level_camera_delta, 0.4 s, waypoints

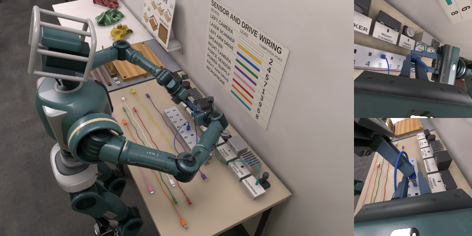R 90 983 1045, -41 50 77, 89 1 46, 25. L 76 963 1058, 65 73 -19, 39 -54 -75, 12. Base. Camera 1167, 0 70 72, 100 0 0

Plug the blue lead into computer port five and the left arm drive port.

R514489458493500496500 L492493541507500504488
